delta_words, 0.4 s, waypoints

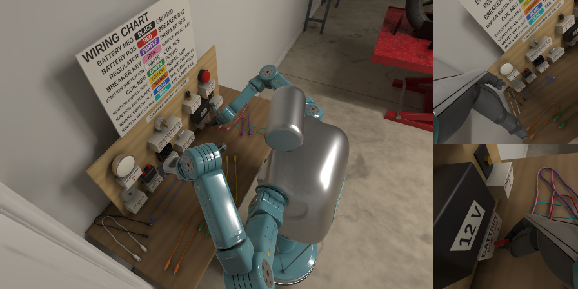R -122 1072 997, -80 60 -3, 41 57 71, 0, tips 8 57 116, 18 45 120, 7 45 62. L -146 644 381, 0 100 0, 87 0 -49, 96, tips 15 12 123, 21 -106 124, 4 -106 125. Base. Camera 1927, -5 78 62, 100 6 0

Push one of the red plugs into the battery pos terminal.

R left 8 up 5 away 4 tipleft 1t511518488i505479486m500499501 L left 1 tipaway 0 B500500500
